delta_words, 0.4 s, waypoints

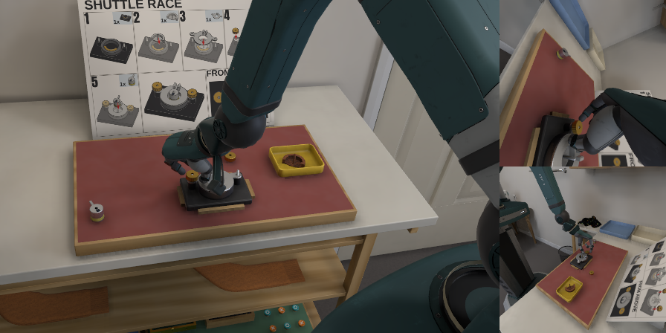R -50 612 747, 17 91 38, -92 0 40, 17, tips 15 25 124, 15 69 125, 6 43 74. Base. Camera 689, 6 62 79, 100 -9 0

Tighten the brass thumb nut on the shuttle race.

R right 0 tipaway 0 close 9t500505500i500492500m500500500 B500500500
